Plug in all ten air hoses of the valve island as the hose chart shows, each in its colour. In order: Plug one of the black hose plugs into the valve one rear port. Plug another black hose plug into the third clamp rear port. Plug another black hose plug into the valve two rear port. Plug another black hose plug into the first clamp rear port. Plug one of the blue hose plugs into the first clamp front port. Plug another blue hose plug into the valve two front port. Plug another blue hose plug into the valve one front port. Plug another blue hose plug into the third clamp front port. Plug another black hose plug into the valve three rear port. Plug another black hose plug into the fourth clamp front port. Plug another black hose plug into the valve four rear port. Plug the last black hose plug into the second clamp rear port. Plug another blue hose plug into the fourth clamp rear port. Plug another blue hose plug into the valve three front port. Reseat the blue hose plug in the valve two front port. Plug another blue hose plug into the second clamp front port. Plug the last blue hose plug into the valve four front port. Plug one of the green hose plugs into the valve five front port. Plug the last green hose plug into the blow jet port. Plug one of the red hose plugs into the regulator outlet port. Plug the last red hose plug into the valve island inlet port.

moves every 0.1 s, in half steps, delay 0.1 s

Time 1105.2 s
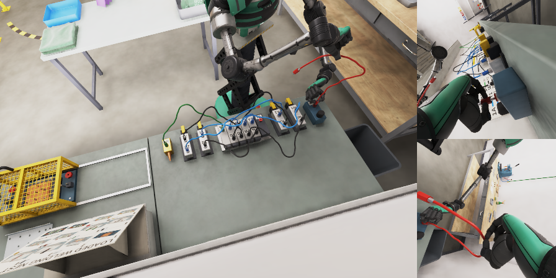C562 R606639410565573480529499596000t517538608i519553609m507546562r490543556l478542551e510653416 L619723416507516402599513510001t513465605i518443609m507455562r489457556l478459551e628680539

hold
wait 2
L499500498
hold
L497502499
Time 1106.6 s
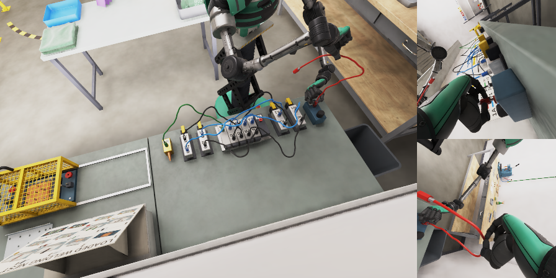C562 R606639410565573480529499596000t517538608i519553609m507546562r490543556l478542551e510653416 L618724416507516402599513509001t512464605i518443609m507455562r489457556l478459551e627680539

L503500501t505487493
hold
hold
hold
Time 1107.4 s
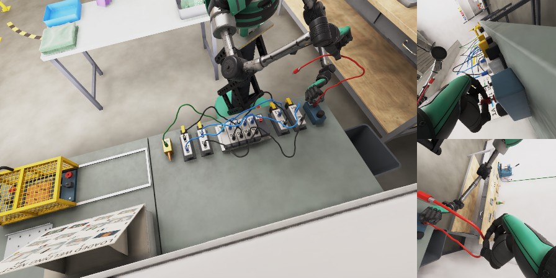C562 R606639410565573480529499596000t517538608i519553609m507546562r490543556l478542551e510653416 L618724416507516402599513509001t512465606i518443608m507455562r489457556l478459551e627680539

hold
hold
hold
hold
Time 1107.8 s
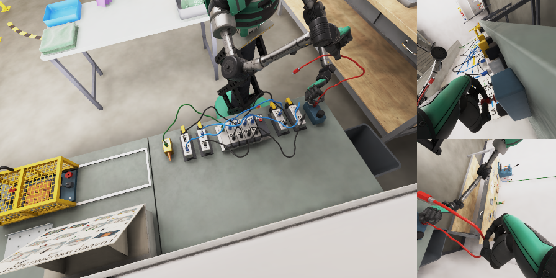C562 R606639410565574480529499596000t517538608i519553609m507546562r490543556l478542551e510653416 L618724416507516402599513509001t512465606i518443608m507455562r489457556l478459551e627680539

hold
L498502501t506486492
L499508503
L501512504
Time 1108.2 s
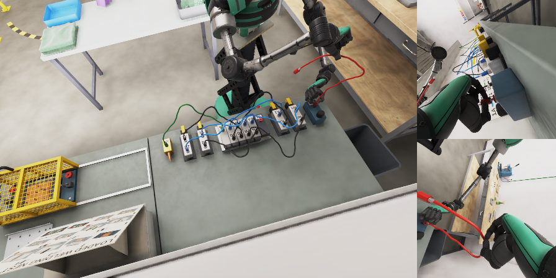C562 R606639410565573480529499596000t517538608i519553609m507546562r490543556l478542551e510653416 L618724416507515401599513509001t513465606i518443608m507455562r489457556l478459551e627680539

L499516503
L499518503
L499518503
L499520503
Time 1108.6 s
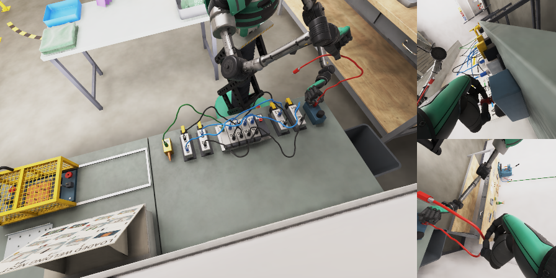C562 R606639410565573480529499596000t517538608i519553609m507546562r490543556l478542551e510653416 L618725416507515401599513509001t512465606i518443608m507455562r489457556l478459551e626681538

L499522503
L499522503
L499522503
L501524502
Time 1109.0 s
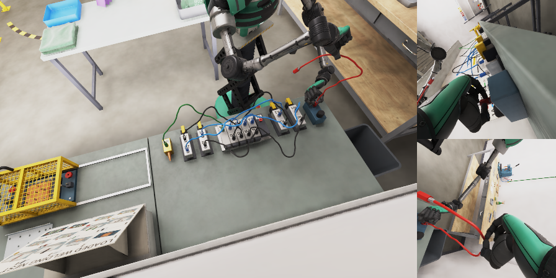C562 R606639410565573480529500596000t517538608i519553609m507546562r490543556l478542551e510653416 L618727416507515401599513509001t511465606i518443608m507455562r489457556l478459551e626681537

hold
L499520503
L498522501
L498524501
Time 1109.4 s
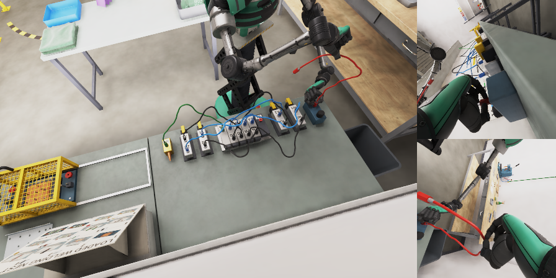C562 R606639410565573480529500596000t517538608i519553609m507546562r490543556l478542551e510653416 L618727416507515401599513509001t510465606i518443608m507455562r489457556l478459551e625681537

L499524503
L501524502
L500524500
L498524501
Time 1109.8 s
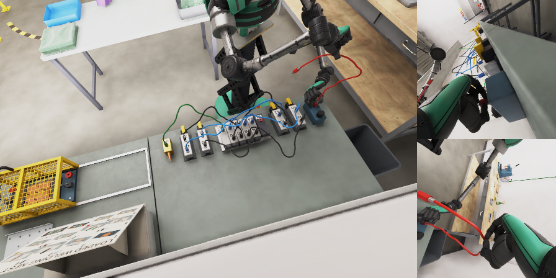C562 R606639410565573480529500596000t517538608i519553609m507546562r490543556l478542551e510653416 L618728416507514401599514509001t510465605i518443608m507455562r489457556l478459551e625681536

hold
hold
hold
hold
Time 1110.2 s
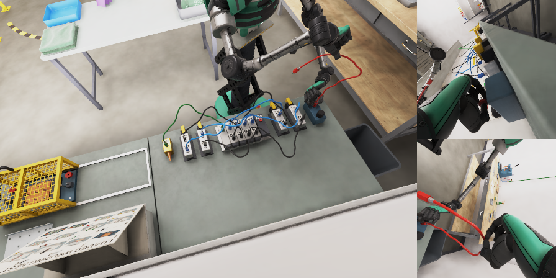C562 R606639410565573480529500596000t517538608i519553609m507546562r490543556l478542551e510653416 L618728416507514401599514509001t510465606i518443609m507455562r489457556l478459551e625682536

L498516501
L498510501
L498504501
L498500501
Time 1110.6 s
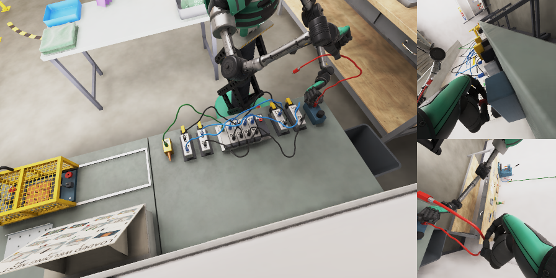C562 R606639410565573480530499596000t517538608i519553609m507546562r490543556l478542551e510653416 L618728416507515401599513509001t510465606i518443609m507455562r489457556l478459551e625681537

L498496501
L498494501
L498492501
hold
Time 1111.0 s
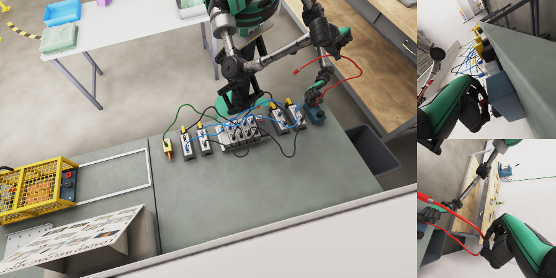C562 R606639409565574480530499596000t517538608i519553609m507546562r490543556l478542551e510653416 L618727416507516402599513510002t512465606i519443609m507455562r489457556l478459551e626681538

L497492499
hold
hold
hold
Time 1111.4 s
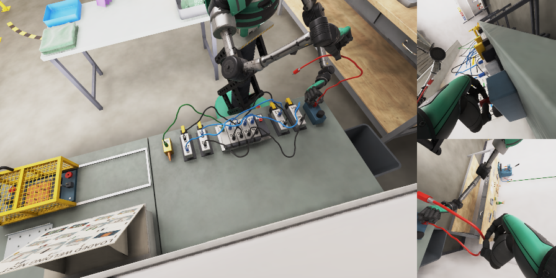C562 R607639410565574480529499596000t517538608i519553609m507546562r490543556l478542551e510653416 L619727416507516402599513510002t513466606i519443609m507455562r489457556l478459551e626681538

hold
hold
L498492501
L498490501
L496490501
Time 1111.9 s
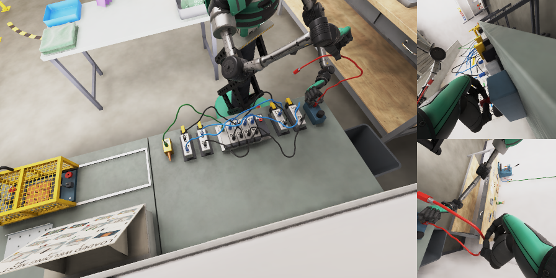C562 R607639409565574480529499596000t517538608i519553609m507546562r490543556l478542551e510653416 L619726416507516402599513509002t515466607i519443609m507455562r489457556l478459551e626681538

L496490501t502485490i503516489
hold
hold
hold
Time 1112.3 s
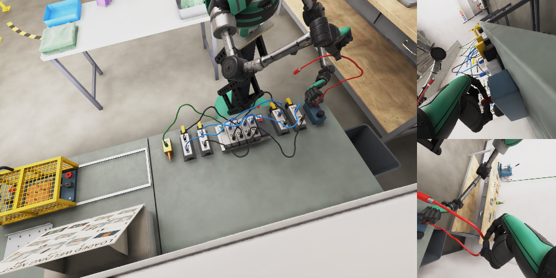C562 R607639409565574480529499596000t517538608i519553609m507546562r490543556l478542551e510653416 L618726416507516402599513509002t516466607i520443609m507455562r489457556l478459551e627681538

L498494501
hold
hold
hold
L497492502t499485490i502515489
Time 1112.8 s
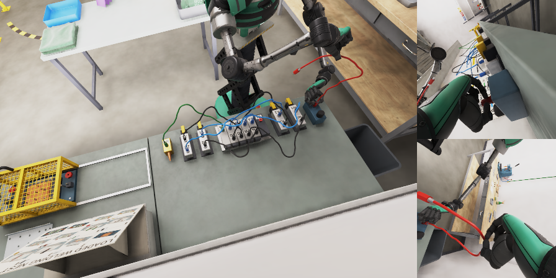C562 R607639409565574480529499596000t517538608i519553609m507546562r490543556l478542551e510653416 L619726416507516401599513509002t516466607i520443609m507455562r489457556l478459551e627681538

L497490502
hold
L498490501
hold
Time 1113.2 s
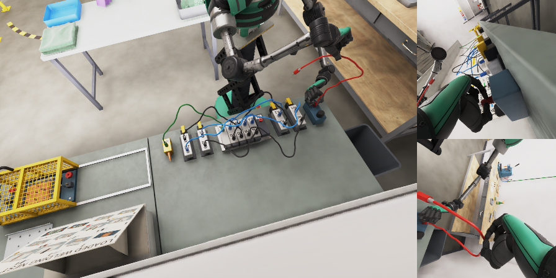C562 R607639409565574480529499596000t517538608i519553609m507546562r490543556l478542551e510653416 L618725416507516401599513509002t515466607i519443609m507455562r489457556l478459551e627681539

hold
hold
L499504503
hold
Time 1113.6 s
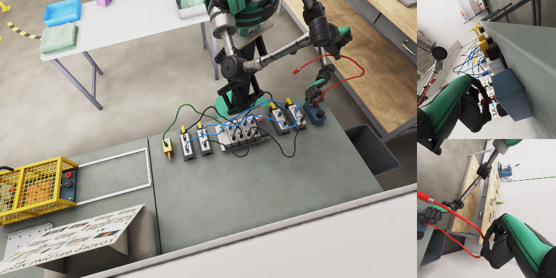C562 R606639410565573480529499596000t517538608i519553609m507546562r490543556l478542551e510653416 L618724416507515401599513509002t513465606i519443609m507455562r489457556l478459551e627680539

hold
hold
hold
hold
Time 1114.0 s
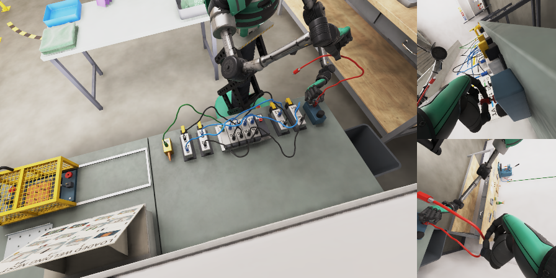C562 R606639410565573480529499596000t517538608i519553609m507546562r490543556l478542551e510653416 L618724416507515401599513509001t512465606i519443609m507455562r489457556l478459551e627680539

hold
hold
hold
Lt502487492i503516488
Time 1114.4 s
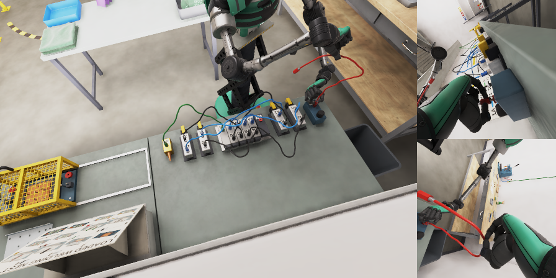C562 R606639410565573480529499596000t517538608i519553609m507546562r490543556l478542551e510653416 L618724416507516401599513509001t512465606i519443609m507455562r489457556l478459551e627680539

hold
hold
hold
hold
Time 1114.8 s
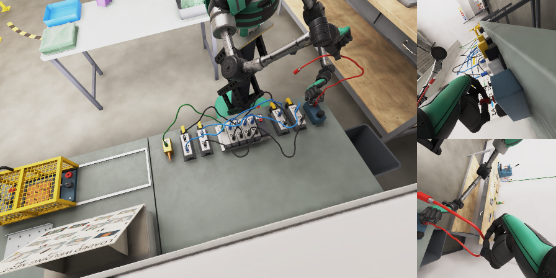C562 R606639410565573480529499596000t517538608i519553609m507546562r490543556l478542551e510653416 L618724416507516401599513509001t511465605i518442609m507455562r489457556l478459551e627681539

hold
hold
L501496502
L501492502
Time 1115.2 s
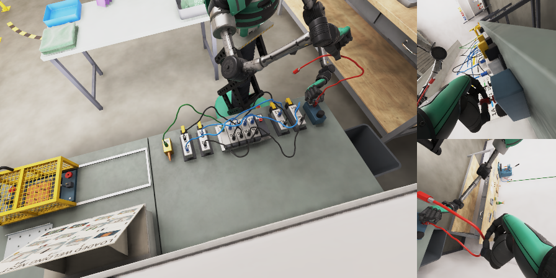C562 R606639410565573480529499596000t517538608i519553609m507546562r490543556l478542551e510653416 L618724416507516401599513509001t511465605i518442609m507455562r489457556l478459551e627680539

L500486500
L498484501i504517487
L497482499
L500484500
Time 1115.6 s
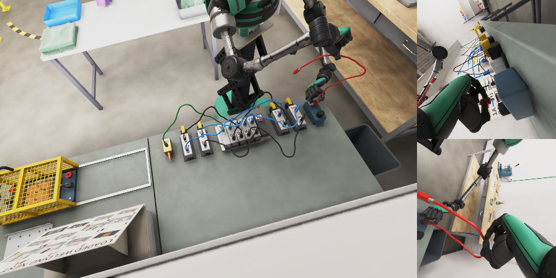C562 R606639410565573480529499596000t517538608i519553609m507546562r490543556l478542551e510653416 L618722416507516402599513509001t511465605i518442609m507455562r489457556l478459551e628680540

L500488500
L501494502
L500496500
hold
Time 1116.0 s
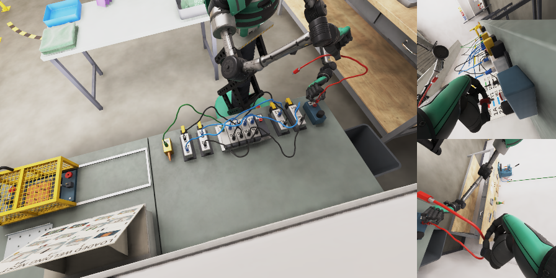C562 R606639410565573480529499596000t517538608i519553609m507546562r490543556l478542551e510653416 L618720416507516402599513509001t511465605i518442609m507455562r489457556l478459551e629679541

hold
hold
Lt502488492
L500502500
L500506500499500503500
